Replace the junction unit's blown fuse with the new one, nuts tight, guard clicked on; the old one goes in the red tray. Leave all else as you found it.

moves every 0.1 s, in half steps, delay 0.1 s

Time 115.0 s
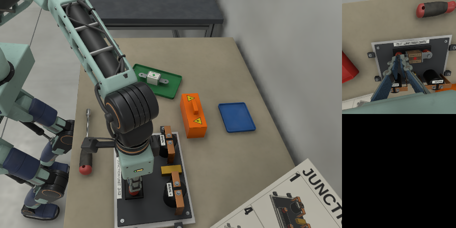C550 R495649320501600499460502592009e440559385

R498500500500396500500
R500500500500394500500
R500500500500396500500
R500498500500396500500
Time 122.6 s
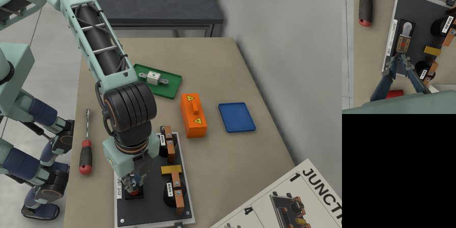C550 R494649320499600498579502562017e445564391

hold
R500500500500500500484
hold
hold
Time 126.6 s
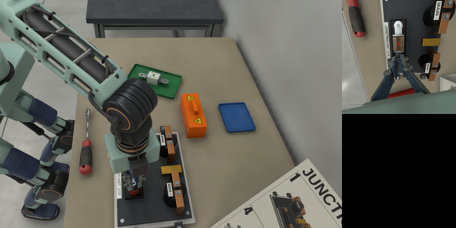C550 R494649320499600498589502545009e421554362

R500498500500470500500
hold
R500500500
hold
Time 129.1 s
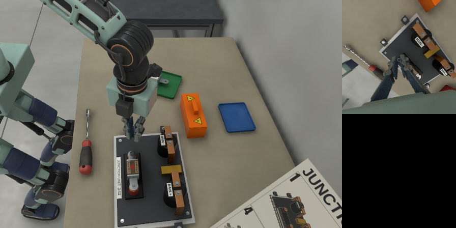C550 R491643354498600500592502460009e416540383

R498506545500536500500
R500510545500536500500
R499512547501536502500
R499512547502536500500
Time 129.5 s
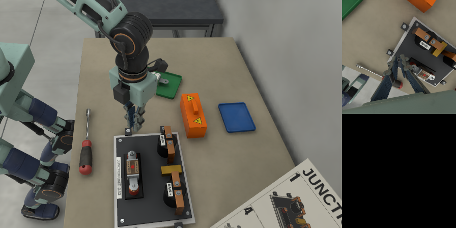C550 R491644362498600500579502439009e415538387

R499514547500536500500
R501514549500536500500
R501516549500536500500
R500516545500536500500
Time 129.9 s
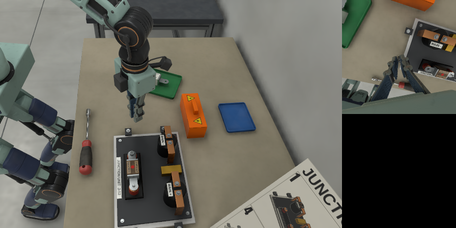C550 R491647373498600501560502420009e415537392

R498516543500538500500
R499518541500536500500
R498524533502532500500
R500528525500530500500
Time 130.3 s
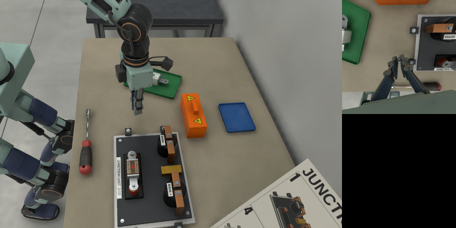C550 R491651382498600502535502406009e416537396

R500530516500526500500
R501530513500526500500
R500526508500518500500
R499522504500508500500
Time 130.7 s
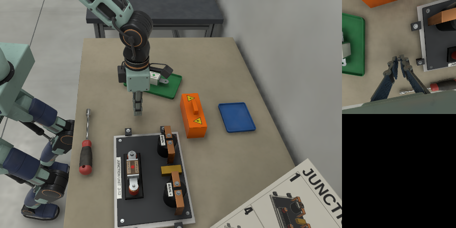C550 R491658386498600502516502401009e419539398

R500518502
R500516502
hold
hold
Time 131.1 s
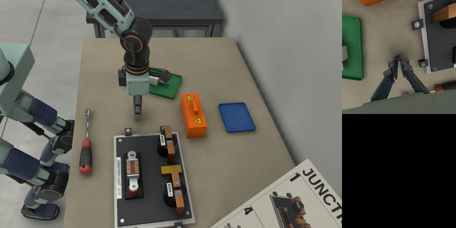C550 R491662386498600502514502401009e421540398

R500500500
hold
R500500500500500500514
R500500500500500500509
hold
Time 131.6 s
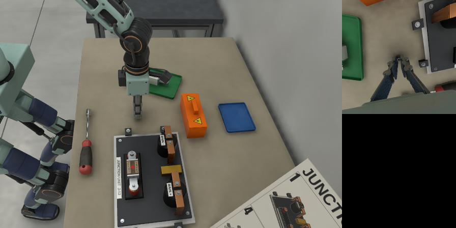C550 R491662386498600502514502401014e421540398

hold
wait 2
R500482500
R500464498500502500500
R500454492500516500500
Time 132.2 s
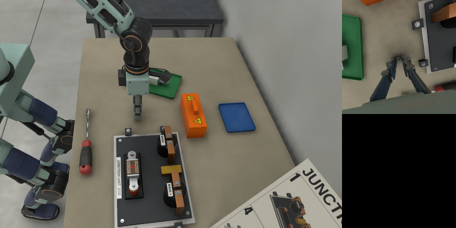C550 R491660386498600502514502401019e420539398

R499456487500530500500
R500460482500534500500
R501462478500536500500
R500474473500538500500
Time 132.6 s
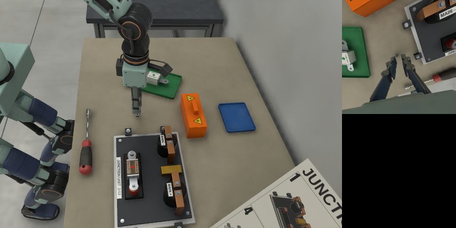C550 R491650383499600502493502400019e416536399

R499484469500538500500
R500492465500538500500
R500498463500536500500
R501500461500538500500
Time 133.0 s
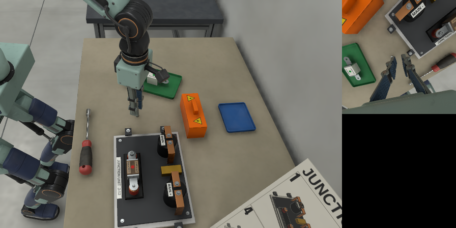C550 R491646376500600503464502407019e416537399

R500498463500538500500
R499498463500538500500
R499498463500536500500
R501498461500536500500
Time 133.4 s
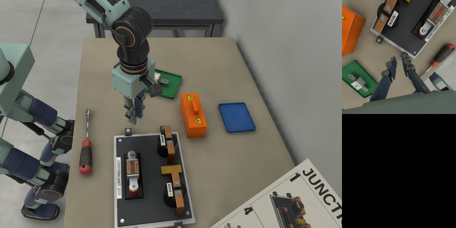C550 R491646369501600503442503419019e417537397

R500498463500538500500
R499498463500538500500
R500498465500536500500
R500498463500538500500
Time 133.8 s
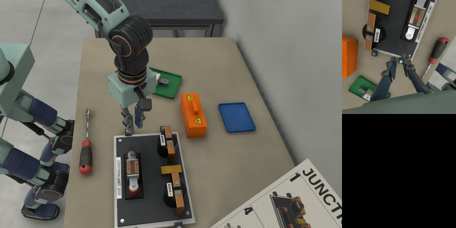C550 R491646360501600503422503438019e419539396

R500498463500538500500
R501498461500538500500
R500500463500536500500
R502502466500538500500
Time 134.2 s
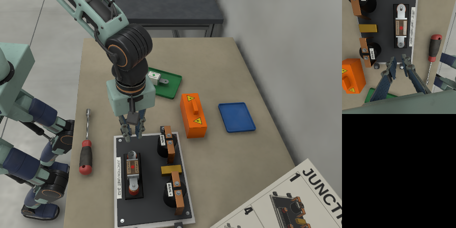C550 R491645352502600503407503463019e422541394

R500504467500536500500
R499510469498534500500
R500518475500530502500
R501520486500516500500
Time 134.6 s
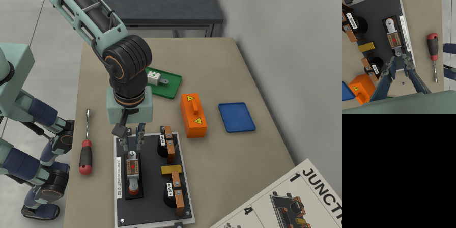C550 R491647344502600502400502493019e426544392

R501518494
R498514500
R500510500500500500500
hold
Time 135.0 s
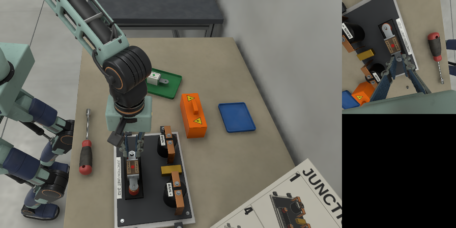C550 R491650342502600502400503497019e427545391

hold
hold
R500500500498500500482
hold
R500500502500500500500
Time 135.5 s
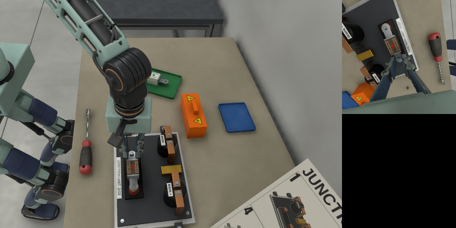C550 R491651342502600502400502498018e427545391

hold
hold
R500500500
R500500500500492500500
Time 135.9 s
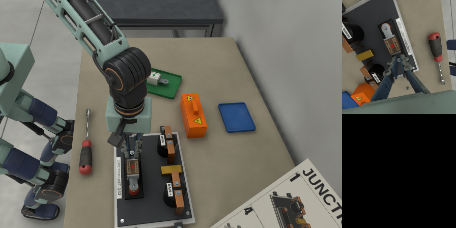C550 R491651343502600501400502498009e427545391

R500500500500478500500
R500500500500452500500
R500500500500422500500
R500500500500402500500
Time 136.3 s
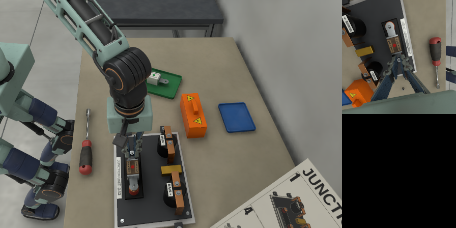C550 R491651343502600502404502471009e425544389

R500500500500398500500
R502500500500398500500
R502500500500398500500
R502500500500396500500
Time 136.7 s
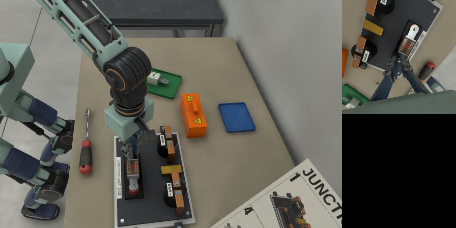C550 R491651343500600502443502418009e424544386

R502500500500396500500
R502500500500396500500
R502500500500400500500
R501500502502398500500
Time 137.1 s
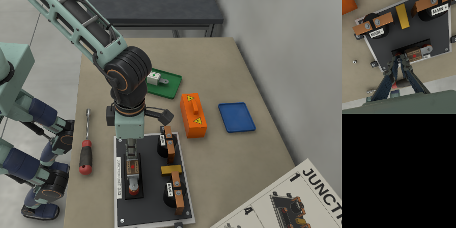C550 R491651343498600502518502402009e421544381

R501502502502396499500
R501502502500396498500
R501502502500398500500
R501502502500398500500
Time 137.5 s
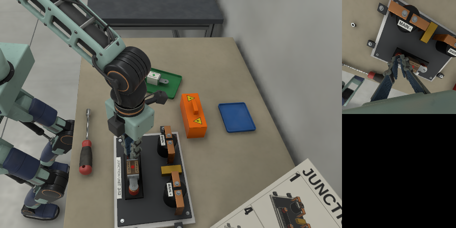C550 R491651343498600500587502450009e418544375

R500502502502398500500
R500502502502398499500
R500502502502398499500
R500502502500412500500
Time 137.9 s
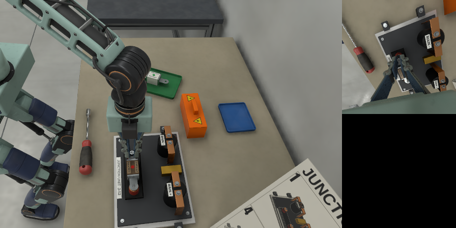C550 R491651343498600498599502516009e416544372

R500500502500440500500
R500500502500464500500
hold
hold
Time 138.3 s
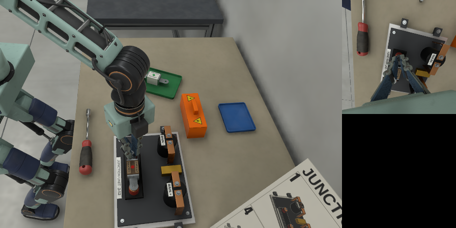C550 R491651343499600497579502561009e415545369

hold
R500500502502500500514
R500500502502500500507
hold
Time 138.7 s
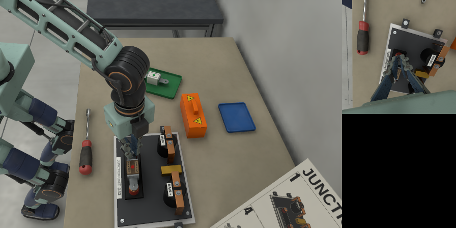C550 R491651343499600498578502562017e415545368

hold
R500494498
R502482499
R502478499500508500500
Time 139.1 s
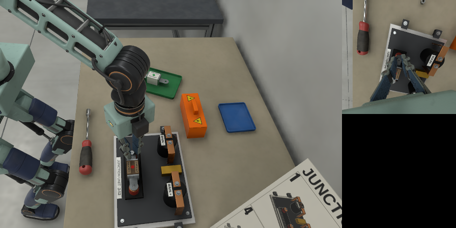C550 R491650343499600498579502562017e415545368

R500488498500524500500
R500498500500550500500
R500502500500580500500
R498500500500600500500
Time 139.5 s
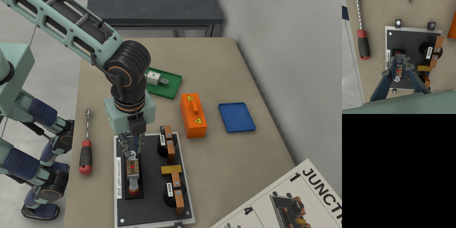C550 R491647343499600499592502538017e415544370

R500500500500606502500
R502500500500604502500
R502500500500606500500
R498498500500606500500
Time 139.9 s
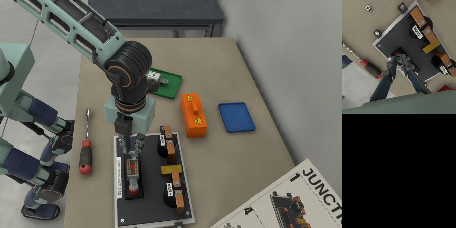C550 R491647343497600500592502460017e417544375

R498500500500604500500
R500502500500604500500
R500500500500604500500
R500500500500606500500
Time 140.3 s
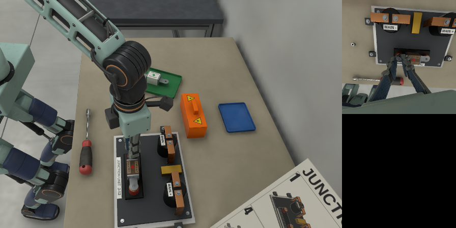C550 R491647343499600502536502407017e419543379

R500500500500606502500
R500500500501606502500
R500500500500604500500
R500500500500604500500
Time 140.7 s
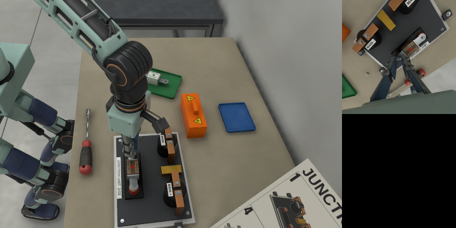C550 R492647343500600503449502414017e422543385

R500500502500604500500
R500500500500604500500
R500500500500606500500
R500500500500604500500
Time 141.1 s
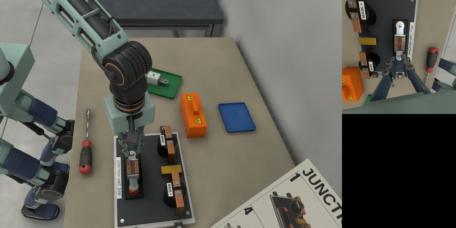C550 R492647343502600502406502467017e424544388

R500500500500606500500
R500500500500606500500
R500500500500606502500
R500500500500604502500
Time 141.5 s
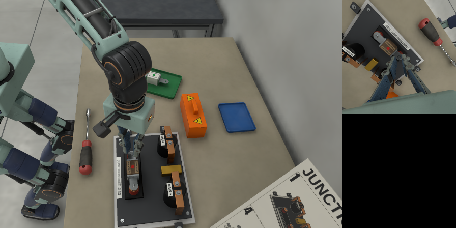C550 R491647342503600500411502545017e427545393

R500500500500604500500
R500502500500604500500
R500502500500604500500
R502500500500606500500
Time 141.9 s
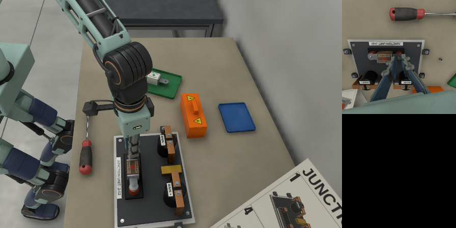C550 R491647342502600499470502595017e430547398

R500500500500606500500
R500500500500606500500
R498500501500604500500
R498502500500590502500e529526536
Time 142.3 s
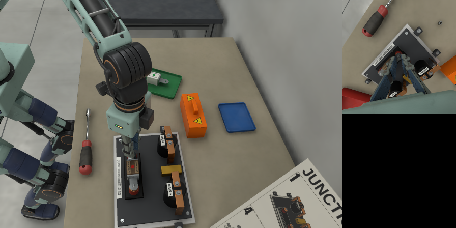C550 R491647343501600498547502588017e434549403

R500502500500562502500e546548550
R502506500500534500500e542552547
R502512500
R500516500500502500500
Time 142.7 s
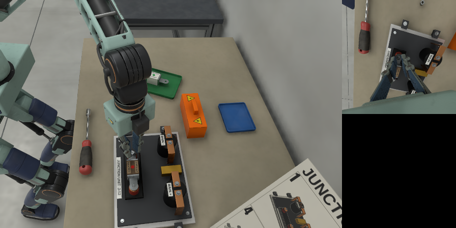C550 R491649343499600498579502562017e442559413

R500514500
R500508500
hold
hold
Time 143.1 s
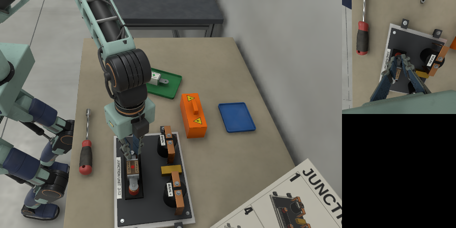C550 R491651343499600498579502562017e442559413

R500500500500500500484
hold
hold
hold
hold
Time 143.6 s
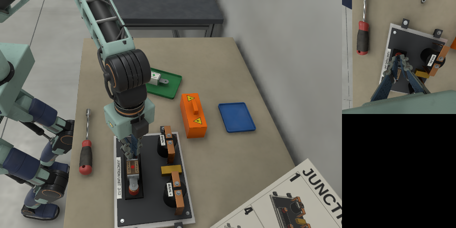C550 R491651343499600498579502562010e442559412

hold
R501500502500498500500
R501500502500484500500
R500498502500464500500
R500498502500436500500
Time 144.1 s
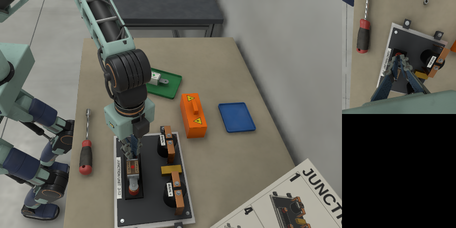C550 R491651343499600498573502568009e442559412

R500498502500408500500
R500498502500394498500e484478480
R500498502502392499500
R501498502502394500500
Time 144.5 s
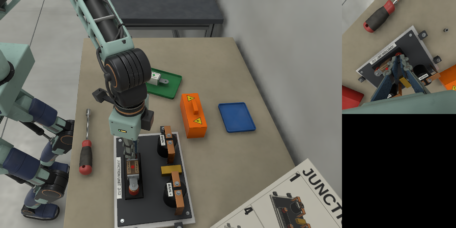C550 R491651342501600498513502599009e439555409

R501498502500396500500
R501498502500394498500
R500500502502394499500
R502500500502394500500
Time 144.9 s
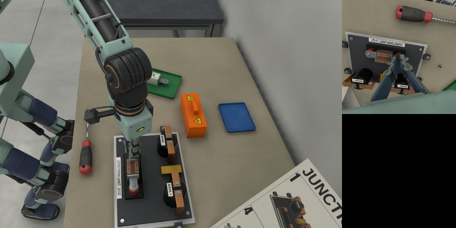C550 R491651342502600499431502573009e434550402

R502500500500394500500
R501500502500396498500
R500500502502396499500
R500500502502394500500
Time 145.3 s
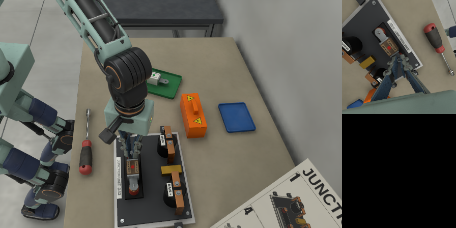C550 R491651342502600501400502501009e430547397

R500500502500394500500
R500500500500394500500
R500500500500394500500
R500500500502396500500
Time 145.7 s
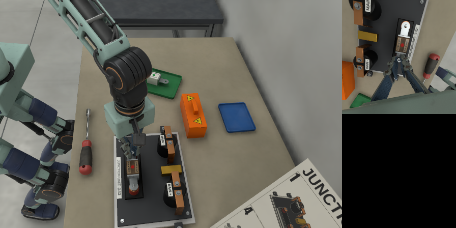C550 R491651343501600502423502437009e428545393

R500500500502392500500
R500500502500396500500e490496483
R500500502500396500500
R500500502500394500500
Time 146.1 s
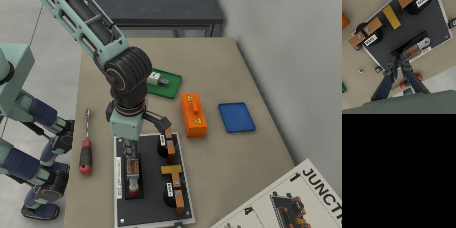C550 R491651343499600502492502400009e425544388

R500500502500396498500
R500500502502396500500
R500500500502394500500
R500500500500394500500
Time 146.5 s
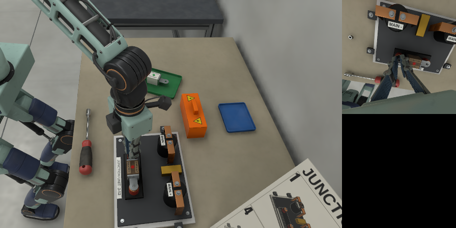C550 R491650343497600501566502425009e422544383

R500500502500394498500
R501500502500392500500
R502500500500394500500
R500500500502396499500
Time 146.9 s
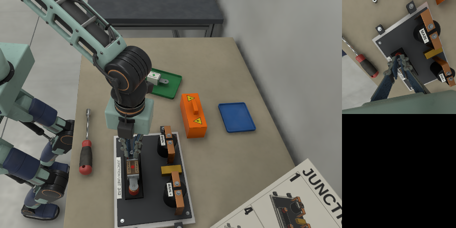C550 R491650343497600498600502496009e420544379

R500500500502400499500
R500500500500424500500
R501500502500452500500
R502500500500478500500
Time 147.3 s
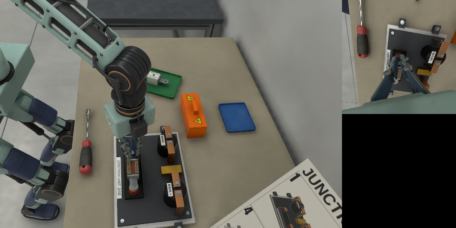C550 R491650343499600498580502559009e417544374

hold
hold
R500500500500500498514
R500500500500500498507
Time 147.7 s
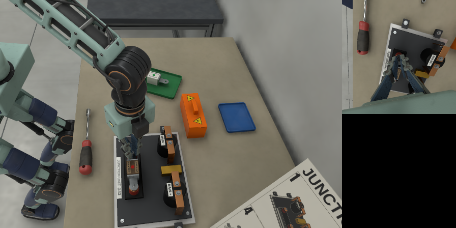C550 R491650343499600498578502562010e417544373

hold
R500500500
R500498500
R500486500
